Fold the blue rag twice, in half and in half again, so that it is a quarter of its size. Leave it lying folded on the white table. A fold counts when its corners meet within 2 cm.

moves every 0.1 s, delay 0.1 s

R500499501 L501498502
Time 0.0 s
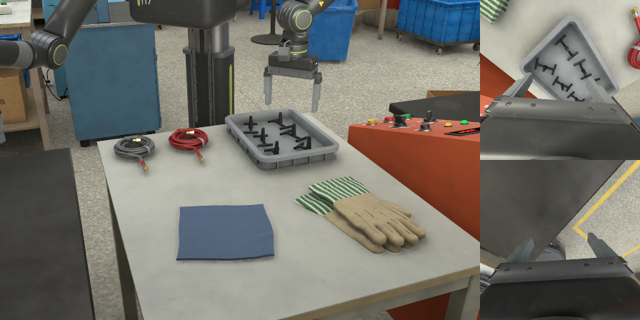C527 R336626536500600500410500543110e360587603 L527609541500600500410500543110e578510572

L501498501
L502497495498499500500
L504496484495499500500
L507495473492498500500
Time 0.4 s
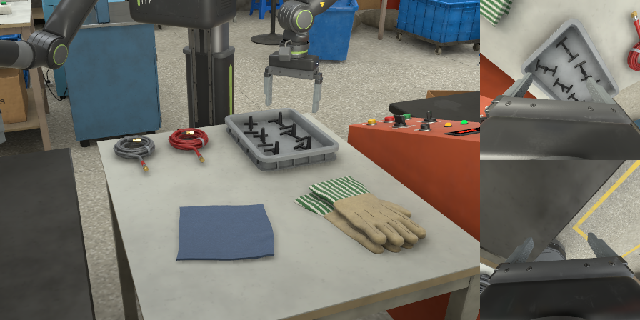C527 R336626536500600500410500543110e360587603 L528608537500600497410501543110e579514573

L510493463489496501500
L512491454487495501500
R499500502 L514489448486494501500
L518488444485492501500
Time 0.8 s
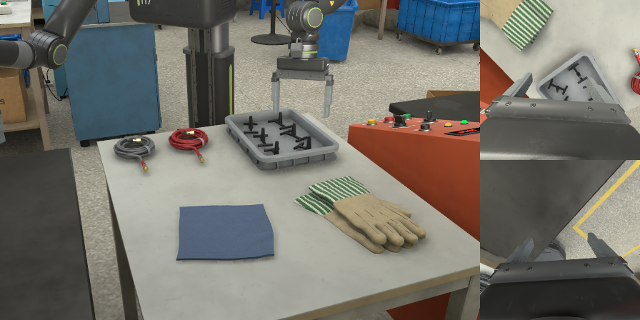C527 R336626536500600500410500543110e360587603 L532605517499598479407507535110e582521575

L521487442484490501500
L521488441485489501500
L521491443487488502500
L518496447490487503500
